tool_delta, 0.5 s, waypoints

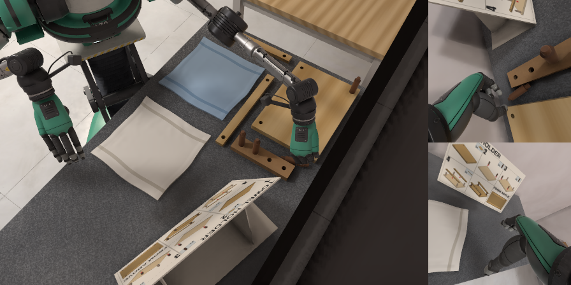R -367 865 527, 0 100 0, 46 0 -89, 96, tips 15 -12 123, 21 106 124, 4 106 125, -13 107 122, -28 104 102. L 260 1007 562, 38 91 13, 23 -23 95, 13, tips 15 -27 124, 16 -67 125, 6 -43 74, -10 -40 66, -21 -39 60. Base. Camera 1077, 0 86 51, 100 0 0

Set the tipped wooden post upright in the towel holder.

R500500500 L520483549510497500501t500501500i500500500m500500499r500500500l500500499 B500500500
